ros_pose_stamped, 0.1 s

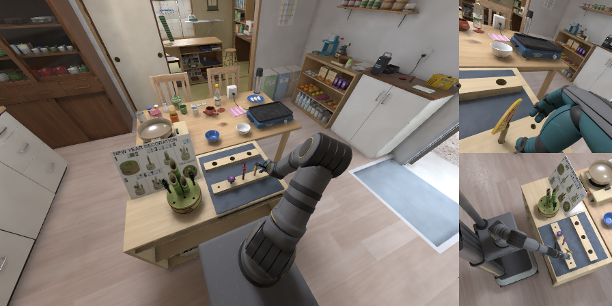R 440 -239 143, 33 25 -91, 60 -80 0, 34, tips 13 16 104, 18 63 105, 4 63 106. Base. Camera 13 129 847, 63 -25 -73, -36 -93 0
pose: {position: {x: 0.4400, y: -0.2394, z: 0.1428}, orientation: {x: -0.928, y: -0.307, z: -0.201, w: 0.067}}
gripper: {position: 0.0341}
thumb: {thumb_x: 0.0129, thumb_y: 0.0161, thumb_z: 0.1045}
index: {index_x: 0.0177, index_y: 0.0626, index_z: 0.1051}
middle: {middle_x: 0.0039, middle_y: 0.0630, middle_z: 0.1056}
base: {forward: 0.0000, left: 0.0000, turn_left: 0.000}

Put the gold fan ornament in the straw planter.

pose: {position: {x: 0.4468, y: -0.2473, z: 0.1079}, orientation: {x: -0.926, y: -0.293, z: -0.226, w: 0.073}}
gripper: {position: 0.0339}
thumb: {thumb_x: 0.0130, thumb_y: 0.0159, thumb_z: 0.1045}
index: {index_x: 0.0177, index_y: 0.0634, index_z: 0.1054}
middle: {middle_x: 0.0039, middle_y: 0.0631, middle_z: 0.1055}
